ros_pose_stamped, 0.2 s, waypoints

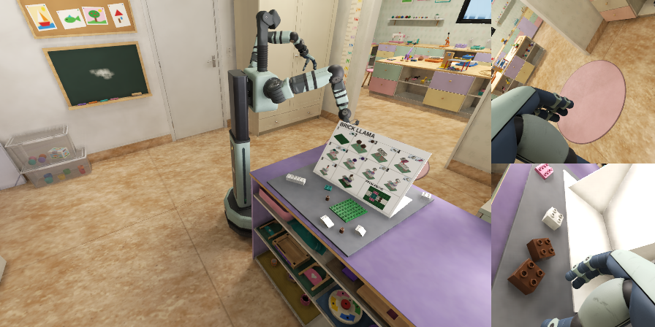R 424 -427 69, 0 0 -100, -32 -95 0, 49, tips 13 9 105, 19 70 105, 5 70 105, -9 34 55. L 525 256 378, 0 0 -100, -100 0 0, 81, tips 13 10 103, 18 -89 104, 3 -89 105, -11 -90 102. Base. Camera -443 -1400 752, 22 81 -55, 96 -28 -3
right_pose: {position: {x: 0.4245, y: -0.4269, z: 0.0685}, orientation: {x: 0.987, y: -0.161, z: -0.002, w: 0.001}}
right_gripper: {position: 0.0490}
right_thumb: {thumb_x: 0.0128, thumb_y: 0.0086, thumb_z: 0.1046}
right_index: {index_x: 0.0195, index_y: 0.0702, index_z: 0.1055}
right_middle: {middle_x: 0.0053, middle_y: 0.0702, middle_z: 0.1053}
right_ring: {ring_x: -0.0086, ring_y: 0.0337, ring_z: 0.0551}
left_pose: {position: {x: 0.5247, y: 0.2556, z: 0.3783}, orientation: {x: 0.707, y: -0.707, z: -0.001, w: 0.001}}
left_gripper: {position: 0.0806}
left_thumb: {thumb_x: 0.0126, thumb_y: 0.0103, thumb_z: 0.1033}
left_index: {index_x: 0.0178, index_y: -0.0890, index_z: 0.1043}
left_middle: {middle_x: 0.0034, middle_y: -0.0895, middle_z: 0.1053}
left_ring: {ring_x: -0.0106, ring_y: -0.0901, ring_z: 0.1021}
base: {forward: 0.0000, left: 0.0000, turn_left: 0.000}

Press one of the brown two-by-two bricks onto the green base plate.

right_pose: {position: {x: 0.4376, y: -0.4390, z: 0.0665}, orientation: {x: 0.914, y: -0.406, z: -0.004, w: 0.001}}
right_gripper: {position: 0.0482}
right_thumb: {thumb_x: 0.0128, thumb_y: 0.0097, thumb_z: 0.1046}
right_index: {index_x: 0.0196, index_y: 0.0696, index_z: 0.1055}
right_middle: {middle_x: 0.0054, middle_y: 0.0695, middle_z: 0.1053}
right_ring: {ring_x: -0.0086, ring_y: 0.0337, ring_z: 0.0559}
left_pose: {position: {x: 0.5245, y: 0.2563, z: 0.3783}, orientation: {x: 0.707, y: -0.707, z: 0.000, w: 0.001}}
base: {forward: -0.0002, left: -0.0001, turn_left: 0.000}
